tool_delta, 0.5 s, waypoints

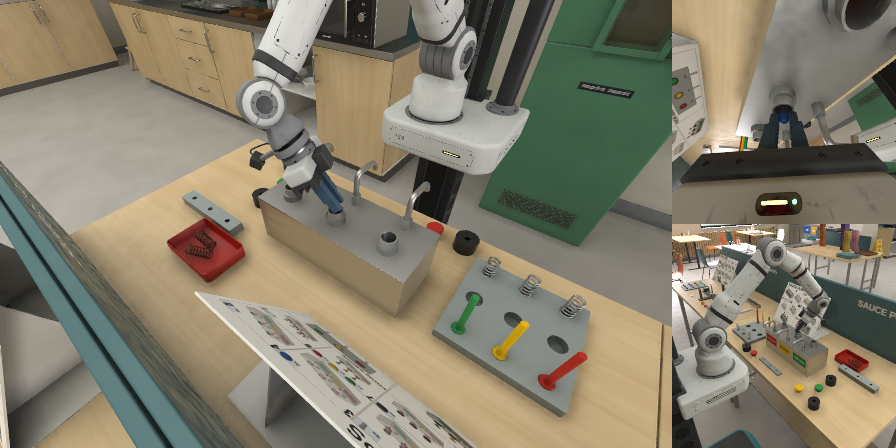R -8 384 455, 51 86 -7, 15 -1 99, 14. Base. Camera 556, -1 70 72, 100 2 0

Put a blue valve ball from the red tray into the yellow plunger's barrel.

R501500502500500500534 B500500500
